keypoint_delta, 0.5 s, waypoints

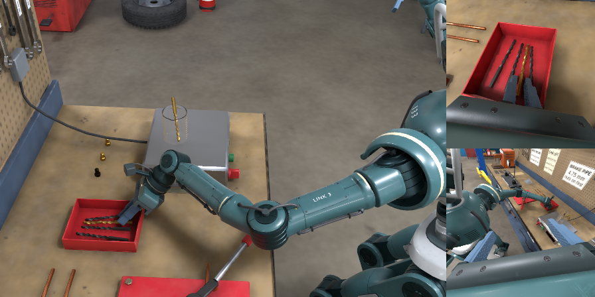R 422 506 1234, -46 46 -76, -89 -28 36, 110. L -230 955 836, -65 72 -23, -7 24 97, 16. Camera 980, 2 65 76, 100 -3 0

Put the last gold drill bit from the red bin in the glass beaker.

R500500500 L502502477497496543497513541
